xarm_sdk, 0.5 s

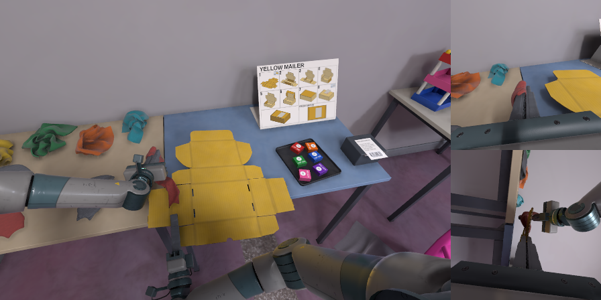R 498 81 817, 99 1 13, -13 0 99, 2. L 755 128 880, 92 -15 -35, -13 -99 7, 3. Base. Camera 134 -15 1514, 67 -15 -73, -21 -98 0
right.set_servo_cartesian([498.2, 81.4, 817.0, 82.6, 0.0, 90.4])
right.set_gripper_position(14)
left.set_servo_cartesian([754.5, 128.1, 879.7, 168.1, -69.0, 3.5])
left.set_gripper_position(20)
base.move(0.0, 0.0, 0.0)

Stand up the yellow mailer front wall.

right.set_servo_cartesian([494.9, 74.9, 788.2, 89.0, 0.2, 91.2])
right.set_gripper_position(1)
left.set_servo_cartesian([755.4, 120.8, 879.0, 145.0, -64.7, 13.8])
left.set_gripper_position(0)
base.move(0.2, 0.0, 0.0)
